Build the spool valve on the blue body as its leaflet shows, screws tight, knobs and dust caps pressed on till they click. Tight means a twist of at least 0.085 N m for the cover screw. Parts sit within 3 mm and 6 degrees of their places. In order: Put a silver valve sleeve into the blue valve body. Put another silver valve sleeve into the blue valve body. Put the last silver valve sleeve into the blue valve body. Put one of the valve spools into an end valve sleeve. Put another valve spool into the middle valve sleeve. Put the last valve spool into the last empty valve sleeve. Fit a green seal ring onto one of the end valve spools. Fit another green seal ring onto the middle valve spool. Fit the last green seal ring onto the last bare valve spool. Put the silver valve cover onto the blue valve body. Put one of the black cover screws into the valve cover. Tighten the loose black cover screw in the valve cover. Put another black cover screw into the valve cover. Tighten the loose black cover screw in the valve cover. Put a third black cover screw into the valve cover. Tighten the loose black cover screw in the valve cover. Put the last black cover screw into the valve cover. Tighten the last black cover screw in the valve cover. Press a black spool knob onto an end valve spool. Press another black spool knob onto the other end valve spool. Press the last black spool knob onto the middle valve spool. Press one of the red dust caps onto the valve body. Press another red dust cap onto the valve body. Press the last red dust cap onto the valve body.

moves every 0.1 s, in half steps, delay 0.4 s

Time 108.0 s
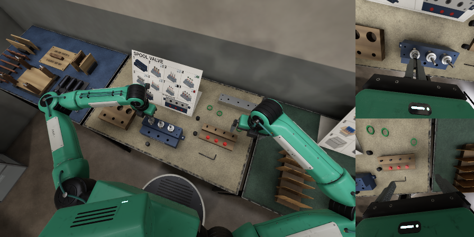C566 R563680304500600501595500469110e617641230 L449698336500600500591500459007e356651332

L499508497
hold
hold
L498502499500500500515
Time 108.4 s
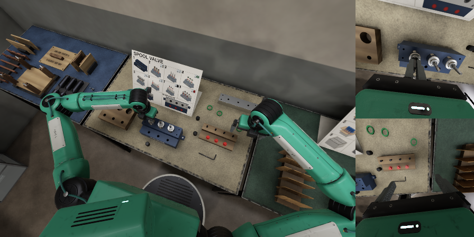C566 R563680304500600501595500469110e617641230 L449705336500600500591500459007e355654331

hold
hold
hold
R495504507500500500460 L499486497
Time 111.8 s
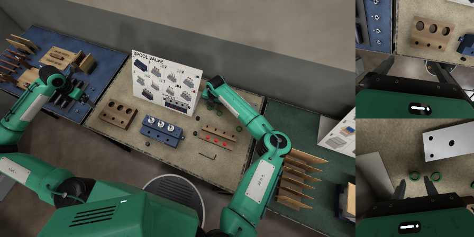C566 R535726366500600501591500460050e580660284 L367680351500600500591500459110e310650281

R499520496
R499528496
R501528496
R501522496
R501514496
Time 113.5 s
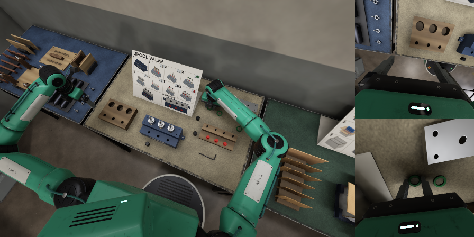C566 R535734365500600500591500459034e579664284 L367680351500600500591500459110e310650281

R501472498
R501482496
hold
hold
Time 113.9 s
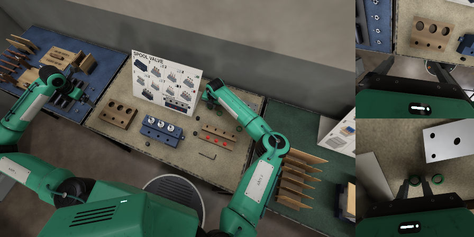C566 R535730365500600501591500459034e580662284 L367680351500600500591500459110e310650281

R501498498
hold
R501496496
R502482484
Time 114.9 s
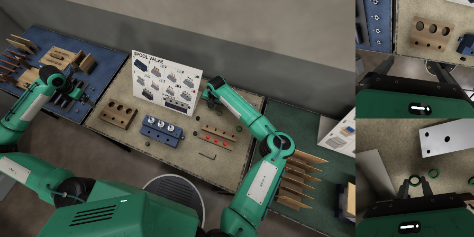C566 R535722361500600501591500459034e585657281 L367680351500600500591500459110e310650281

R422444446e484470514 L503498499
R413452452e470470525
R407458458
R403464463
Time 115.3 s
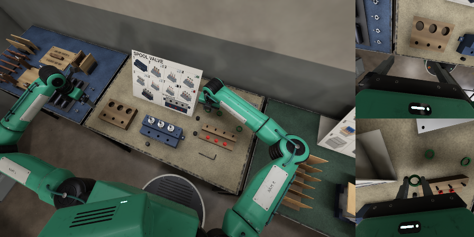C566 R525707347500600501591500459034e588651278 L367680351500600500591500459110e310650281

R400464470
R398472476
R397476480
R396478488
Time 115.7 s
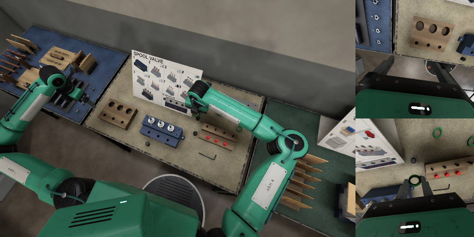C566 R506698338500600500591500459034e580645284 L367680351500600500591500459110e310650281

R396480494
R394486498
R397490501
R402496507
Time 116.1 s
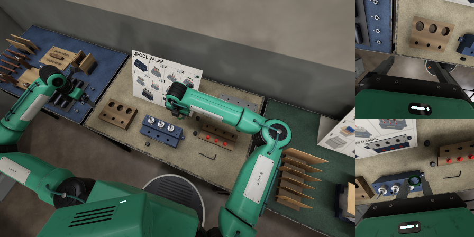C566 R484692333500600500591500459034e565642293 L367680351500600500591500459110e310650282

R410504512
R435522510
R461538507
R484548503
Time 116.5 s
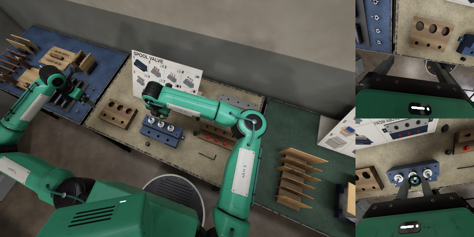C566 R462690334500600500591499459034e546640300 L367680351500600500591500459110e310650282

R497548501
R501538498
R501524496
R501512496
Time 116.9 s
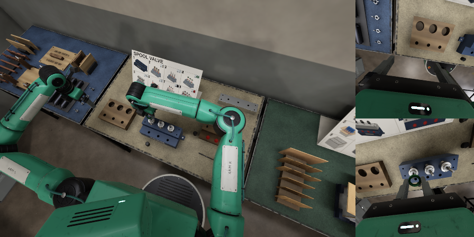C566 R449696336500600500591500459034e536644302 L367680351500600500591500459110e310650282

hold
R501500498
hold
hold
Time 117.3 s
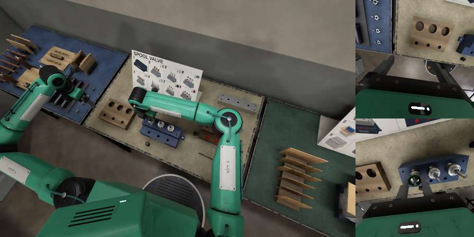C566 R449703336500600500591500459034e536647302 L367680351500600500591500459110e310650282

hold
hold
R503498497
R504498495
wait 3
R501504498
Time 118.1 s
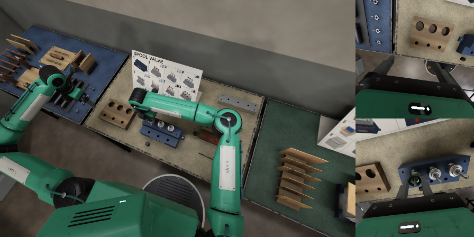C566 R449704336500600500591500459034e536647302 L367680351500600500591500459110e310650282

R501508496
R501512496
R501514496
R501514496
R501512496
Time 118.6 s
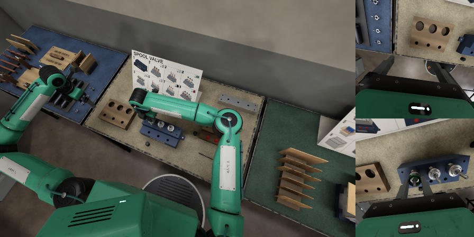C566 R449704336500600500591500459034e536648302 L367680351500600500591500459110e310650282

R501508498
R501504498
hold
hold
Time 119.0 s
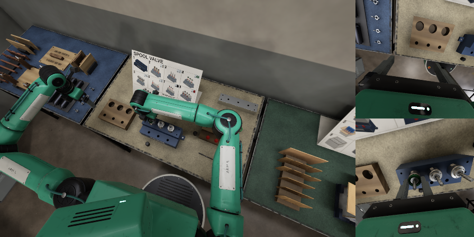C566 R449708336500600500591500459034e536650302 L367680351500600500591500459110e310650282

R501506498500500500515
R501506498500500500509
hold
hold
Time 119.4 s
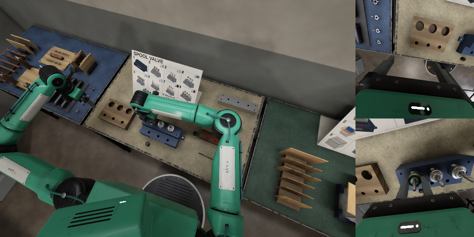C566 R449708336500600500591500459034e536650303 L367680351500600500591500459110e310650282

R503496497
hold
R501484496502500501507
R501464498
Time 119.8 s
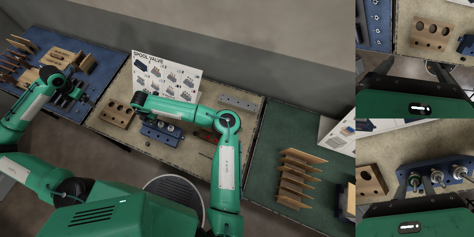C566 R449709336500600500591500459043e536650303 L367680351500600500591500459110e310650282

R509442499
R519426501
R543428505
R573442510
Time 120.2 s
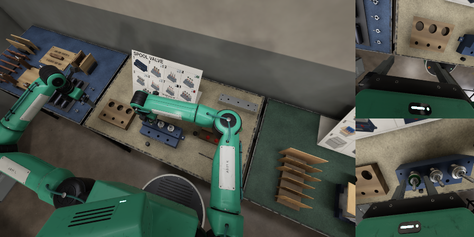C566 R449706336500600501591500459050e536648302 L367680351500600500591500459110e310650282

R597462514
R606478517
R608492518
R608502518
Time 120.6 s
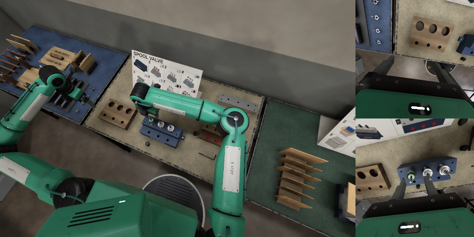C566 R458692337500600501591500459050e544641301 L367680351500600500591500459110e310650282

R608510518498500499500
R608516518
R607522515
R605526515
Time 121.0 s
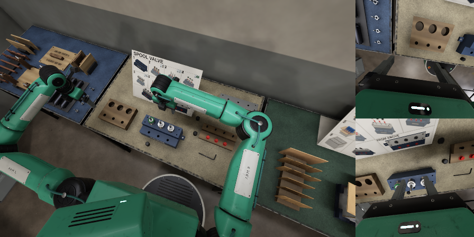C566 R480690342500600501591501459050e561641295 L367680351500600500591500459110e310650282

R603530516
R601534515e548514466
R601540515
R598544517
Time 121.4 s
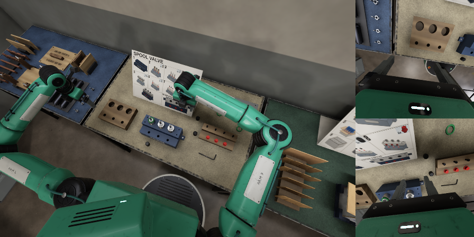C566 R503694346500600500591500459050e576645287 L367680351500600500591500459110e310650281

R596550516
R593556514
R588560515
R580564514
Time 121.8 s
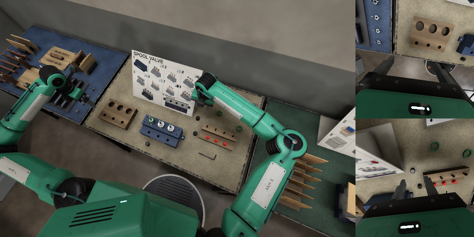C566 R524703350500600500591500459050e586648280 L367680351500600500591500459110e310650281

R564560511
R543556505
R523544500
R509528499
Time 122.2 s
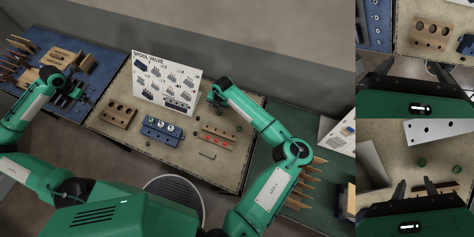C566 R543716354500600500591500459050e592655274 L367680351500600500591500459110e310650281

R501514498
R499508497
hold
hold
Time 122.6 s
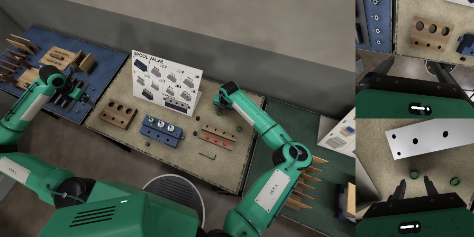C566 R549726355500600500591500459050e593660273 L367680351500600500591500459110e310650281

hold
R501508498
R499518497
R498526499
R500524500
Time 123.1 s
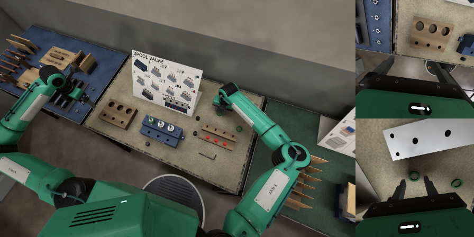C566 R549727355500600500591500459050e593660273 L367680351500600500591500459110e310650281

R501520498
R501514496
hold
R503502497
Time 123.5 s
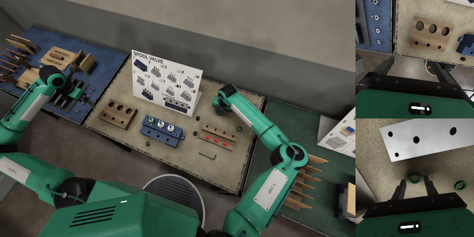C566 R549732355500600500591500459050e592663273 L367680351500600500591500459110e310650281

R503500499502498501460
R501500498500498500460
R501498498500500500460
R501498496500500500467
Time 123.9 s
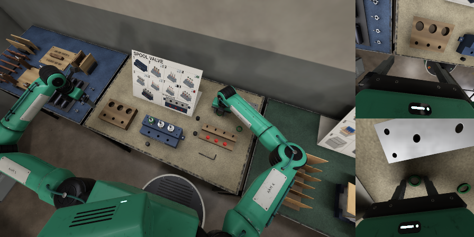C566 R549734355500600500591500459050e592664273 L367680351500600500591500459110e310650281

R501496496
R501486498
R501476498
R501470496
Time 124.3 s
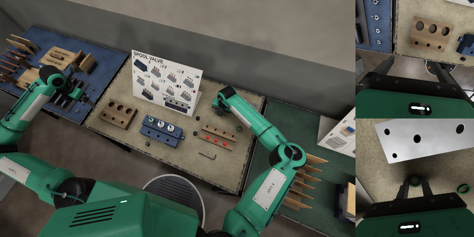C566 R549734355500600500592500460033e592664273 L367680351500600500591500459110e310650281

R501468496
R501474498
R501482498
hold
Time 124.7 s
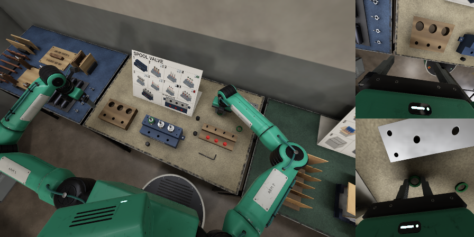C566 R549731355500600500592500460033e592662273 L367680351500600500591500459110e310650281

hold
hold
R501498498
R497496497
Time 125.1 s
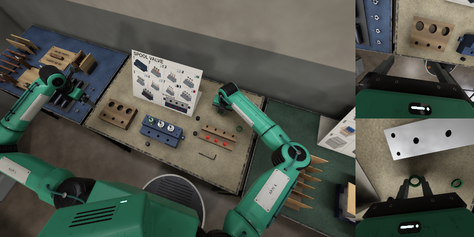C566 R549727355500600500592500460033e593660273 L367680351500600500591500459110e310650281

R481490493
R461482486
R435472479
R416464474
R407460470
R405458470e470476530
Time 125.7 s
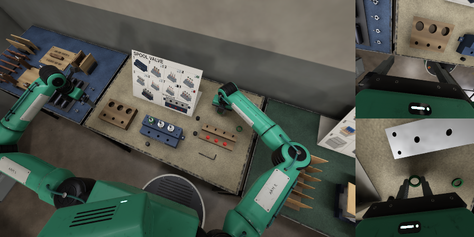C566 R546726354500600500592500460033e592660274 L367680351500600500591500459110e310650281

R407458470
R407458470
R405456470
R407456470
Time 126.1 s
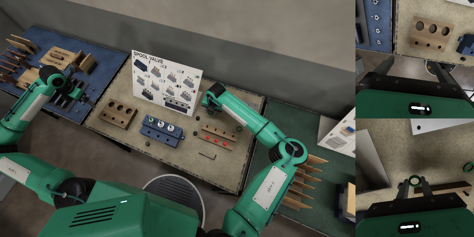C566 R528718349500600500592500460033e587656278 L367680351500600500591500459110e310650281

R408456471
R407456470
R407454470
R407454470
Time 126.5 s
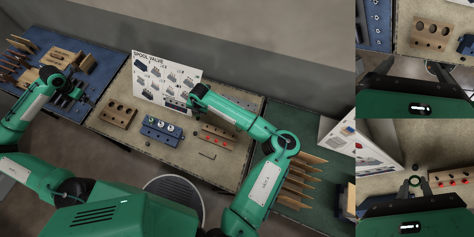C566 R508709343500600500592500460033e579651285 L367680351500600500591500459110e310650282

R407456470
R410458472
R418466474
R430478477501502503500
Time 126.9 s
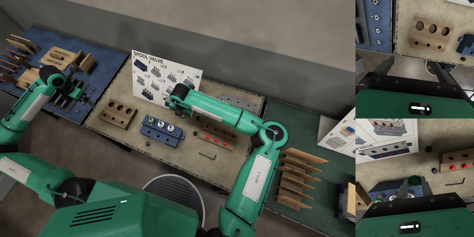C566 R487700337500600500592500460033e567646292 L367680351500600500591500459110e310650282

R451504482
R470528489
R488544493500500500500
R497546497
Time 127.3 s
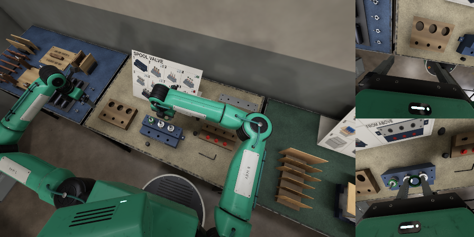C566 R469692332500600500592500460033e554642298 L367680351500600500591500459110e310650282

R501536496
R501522496
R501510498
R501504498
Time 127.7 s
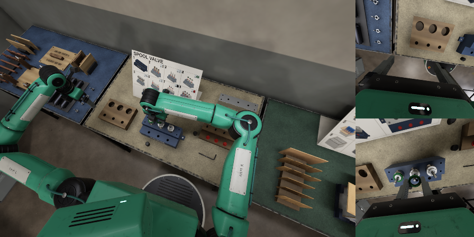C566 R463699330500600500591500459033e551647299 L367680351500600500591500459110e310650282

hold
R501500496
hold
hold
